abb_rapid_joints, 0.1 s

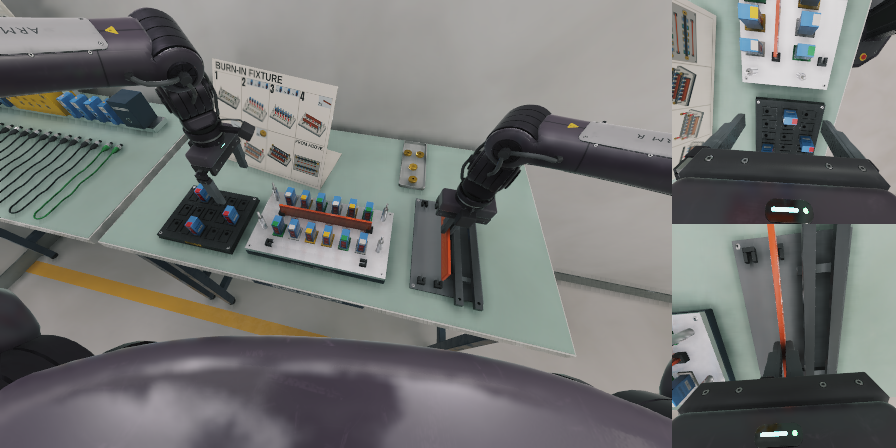R joints 106 52 -118 105 -72 5 151, 466 -258 83, 1 0 -100, -17 -99 0, 5. L joints 127 45 -133 97 -72 23 38, 508 284 178, 0 -1 -100, -99 16 0, 110. Torso joints 757. Base. Camera 126 5 604, 54 4 -84, 7 -100 0
T_ROB_R: MoveAbsJ [106.0,52.1,-118.4,105.2,-71.8,5.1,151.1], vmax, fine, tool0;
T_ROB_R: g_MoveTo 5.1;
T_ROB_L: MoveAbsJ [126.9,44.7,-132.6,97.3,-71.7,23.5,37.6], vmax, fine, tool0;
T_ROB_L: g_MoveTo 109.7;
Set_torso [756.7];
Set_base [0.0,0.0,0.0];

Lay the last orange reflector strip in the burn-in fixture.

T_ROB_R: MoveAbsJ [108.5,52.6,-116.8,106.0,-75.1,7.2,151.4], vmax, fine, tool0;
T_ROB_R: g_MoveTo 0.1;
